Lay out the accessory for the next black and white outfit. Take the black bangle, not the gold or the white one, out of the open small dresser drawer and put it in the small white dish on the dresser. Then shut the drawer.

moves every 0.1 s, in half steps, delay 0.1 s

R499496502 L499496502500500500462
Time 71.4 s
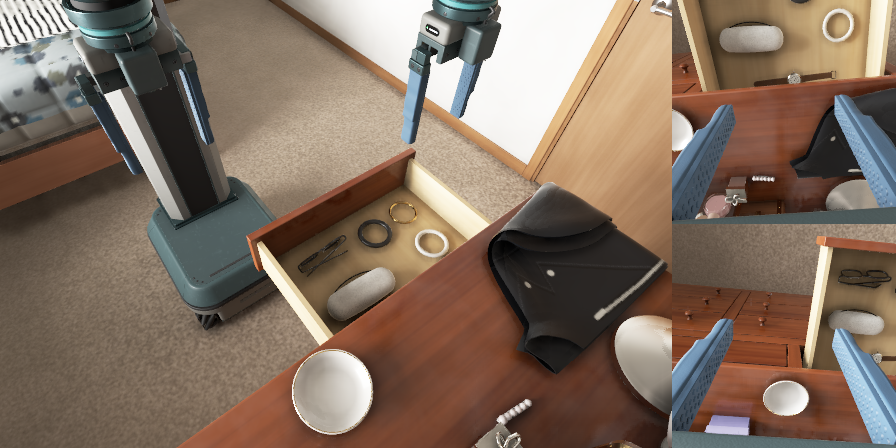C553 R445583337500600500580500559080e429521356 L528584351500600500580500560080e512521371

R497496500 L499496504500498500500
L497496510500496500500
R494496498 L496496519500492500500
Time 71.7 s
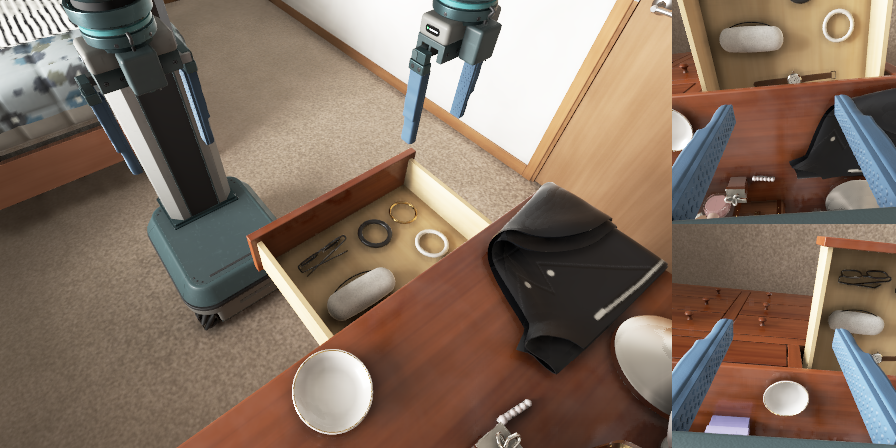C553 R445583337500600500580500559080e429521356 L528584351500600500580500560080e513521371

R491496496 L494496528500488500500
R488496493 L491496536500482500500
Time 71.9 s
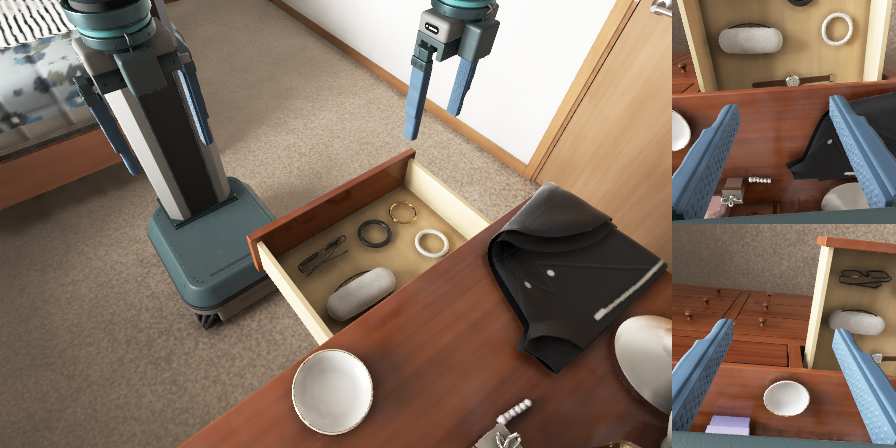C553 R444583336500600500580500559080e428521355 L527584354500600500577500563057e512521375

R486496492 L490496543500478500500
R483496492 L489496552500474500500
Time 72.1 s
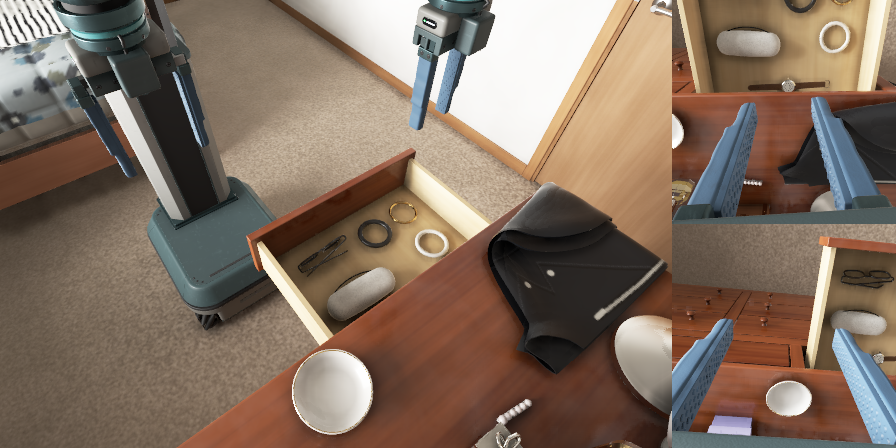C553 R444583335500600500580500559080e427521355 L527584357500600500574500567042e511521377

R482496491 L487496560500470500500
R480496487 L485496564500468500500
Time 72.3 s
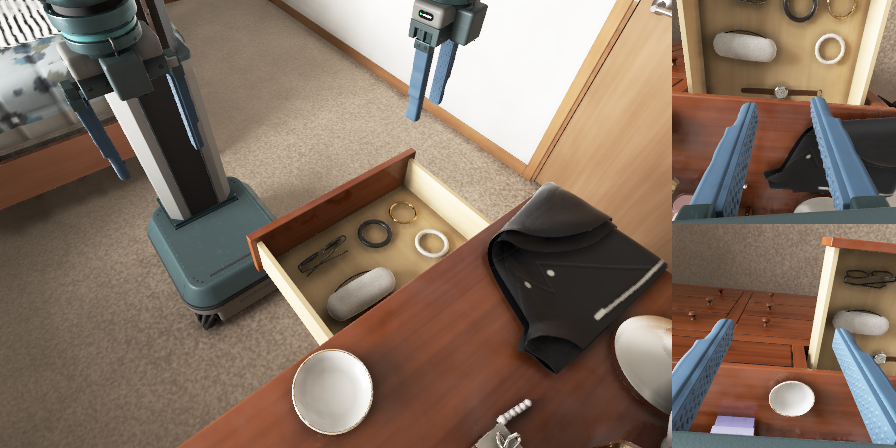C553 R441583334500600500580500559080e425521353 L525584364500600500565500576042e509521385

R480496487 L486496562500468500500
R481496488 L486496562500470500500
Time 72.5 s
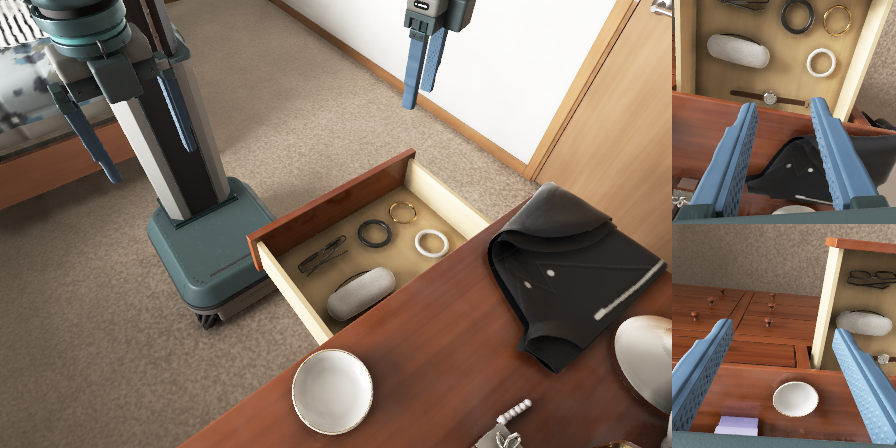C553 R439583332500600500580500559080e423521352 L524584371500600500555500584042e507521392

R481496488 L486496562500468500500
R480496487 L485496559500468500500
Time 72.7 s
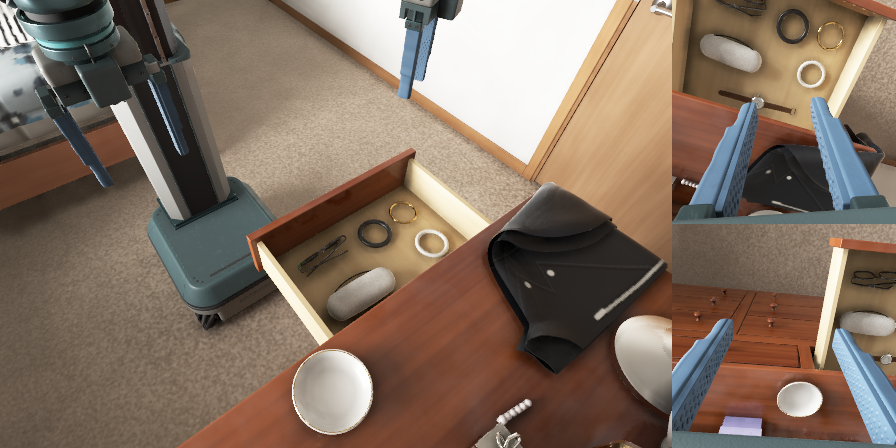C553 R438583331500600500580500559080e423521351 L523584376500600500547500588042e506521395

R481496488 L486496555500472500500
R484496491 L489496547500476500500
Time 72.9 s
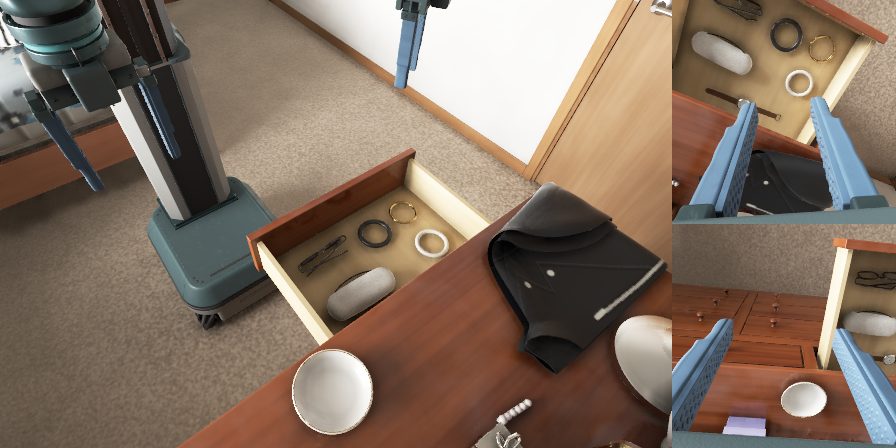C553 R436583330500600500580500559080e421521350 L521584382500600500536500593042e505521401

R488496493 L491496538500480500500
R491496496 L493496530501486498500
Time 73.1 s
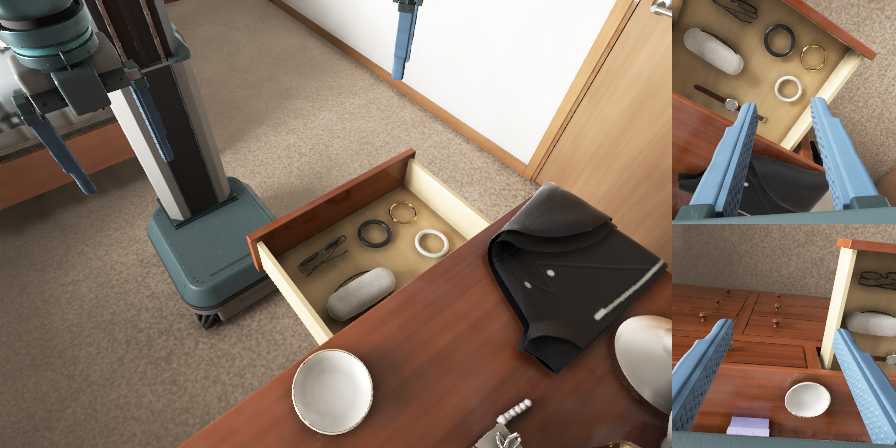C553 R434583328500600500580500559080e420521349 L520584387500600500527500596042e503521406

R492496497 L494496521501490498500
hold
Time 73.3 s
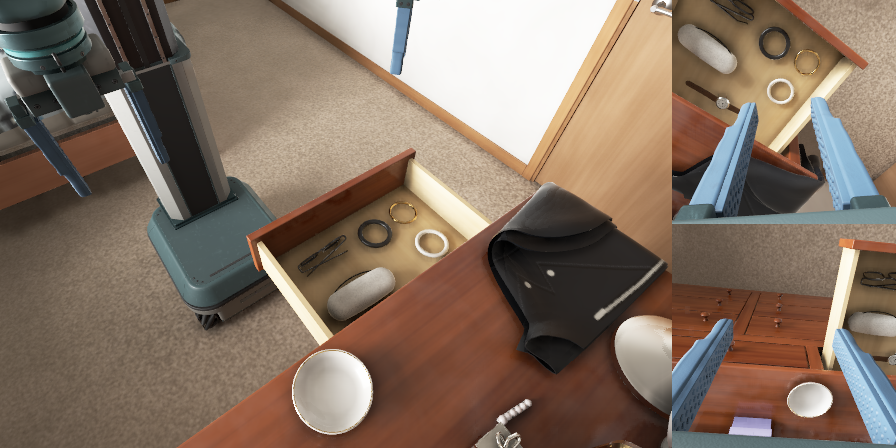C553 R433583328500600500580500559080e419521348 L519584391500600500521500598042e502521409

L498496503
hold
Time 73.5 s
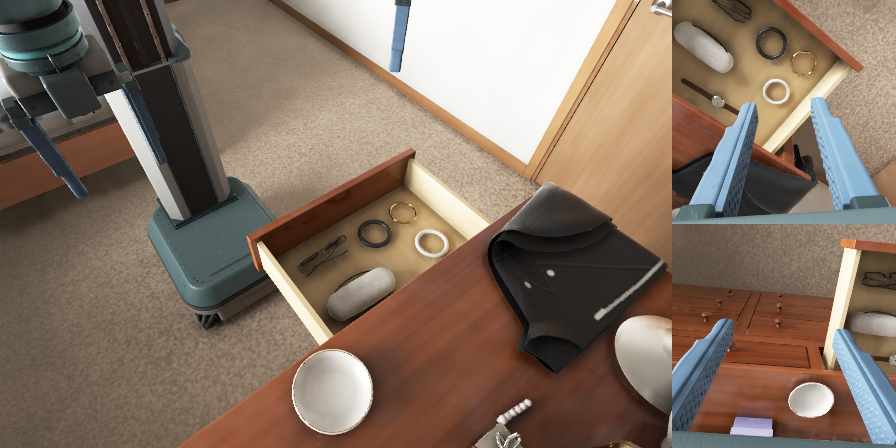C553 R433583327500600500580500559080e418521348 L519584392500600500519500598042e502521410

hold
R499498502 L498498503
R499500502 L498500503
R499508502e500510500 L499506502e503510500
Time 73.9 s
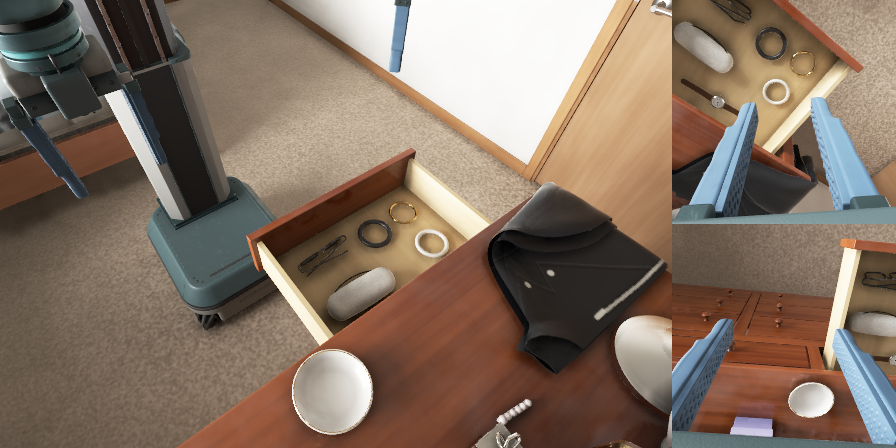C553 R433583327500600500580500559080e418521348 L519584392500600500519500598042e502521410

R499516502e499518502 L499516502e503518500
R499522502e499526502 L499522502e503526500
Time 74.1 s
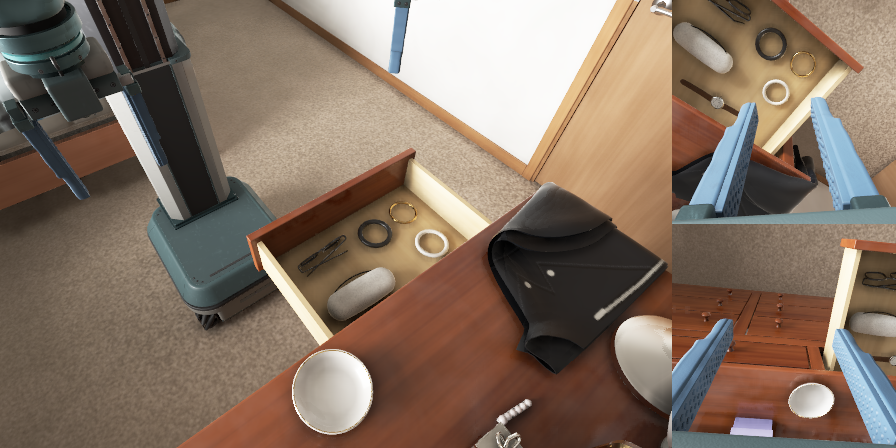C553 R433584327500600500580500559080e418522348 L519585392500600500519500598042e502522410

R499528502e499532502 L499528502e503532500
R498536503e499538502 L499534502e503538500
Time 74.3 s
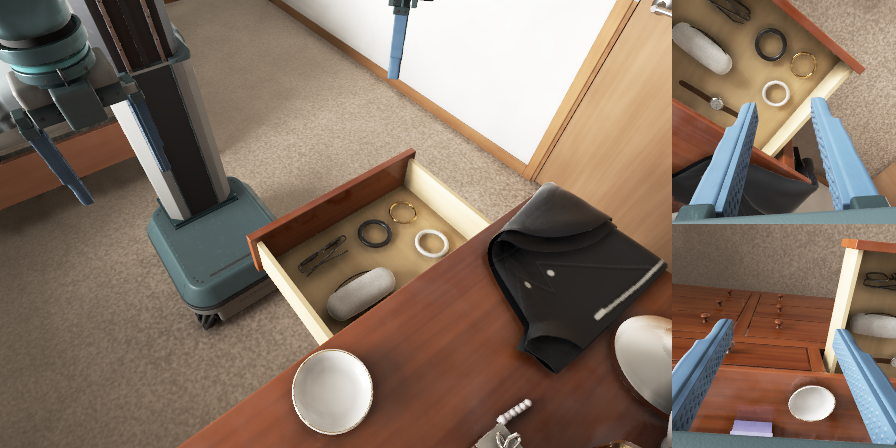C553 R433587327500600500580500559080e419524348 L519587392500600500519500598042e502524410

R498542503e499542502 L499542502e503542500
R499548502e500544500 L499548502e503544500
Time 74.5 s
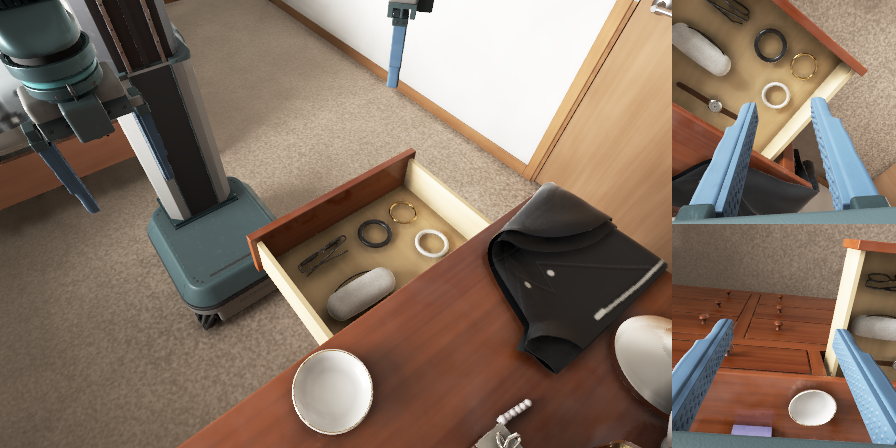C553 R433591327500600500580500559080e418528348 L519591392500600500519500598042e502528410

R499554502e500544500 L499552502e503544500
R499552502e500542500 L499552502e503542500
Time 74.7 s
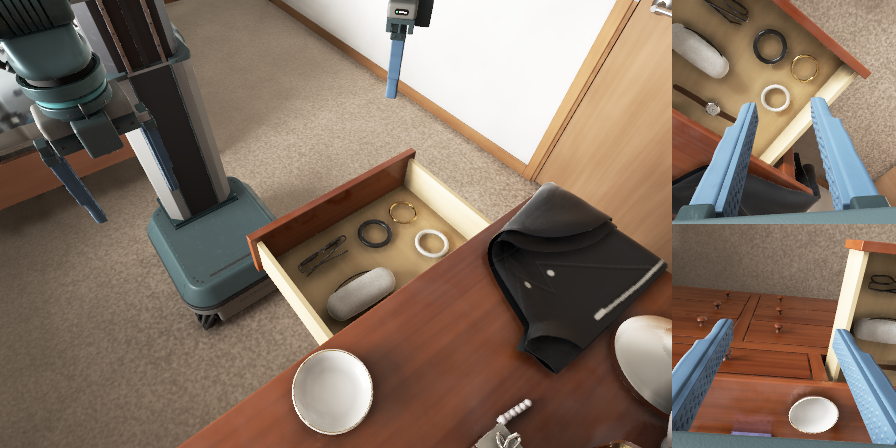C553 R433596327500600500580500559080e418533348 L519596392500600500519500598042e502533410

R499552502e500542500 L499552502e503542500
R499554502e500542500 L499554502e501542498
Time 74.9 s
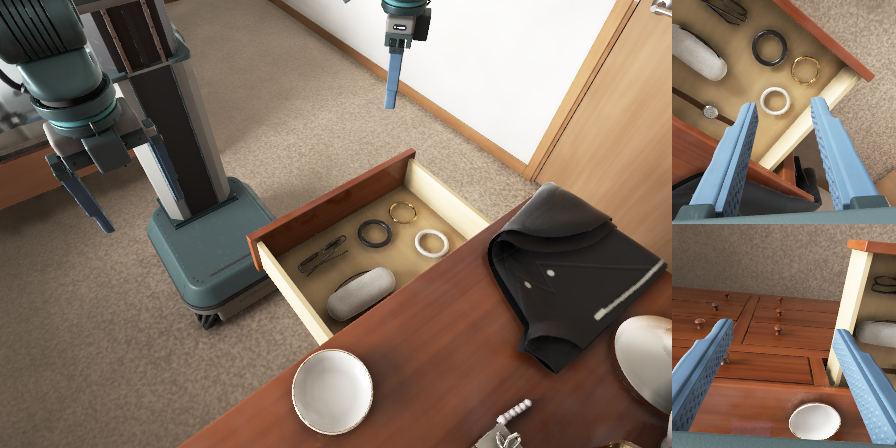C553 R433601327500600500580500559080e418538348 L519601392500600500519500598042e502538410

R499552502e500542500 L499552502e500542500
R499554502e500544500 L499554502e500544500
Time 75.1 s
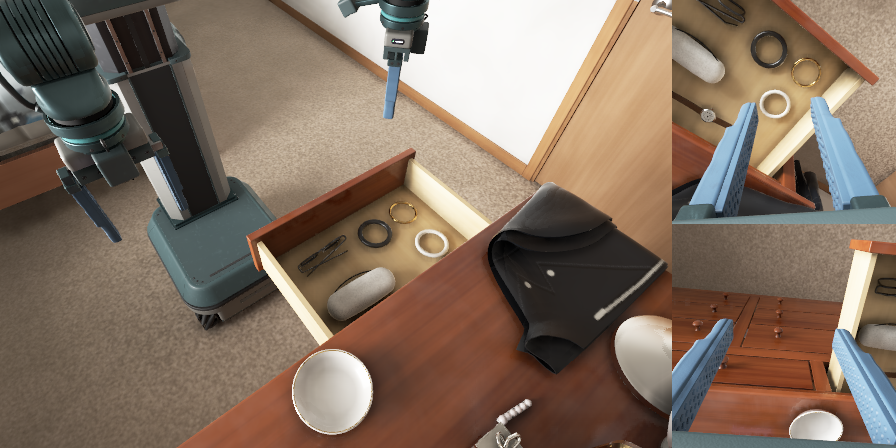C553 R433607327500600500580500559080e418546348 L519608392500600500519500598042e502546410

R499554502e500542500 L499554502e500542500
R499554502e500542500 L499554502e500542500
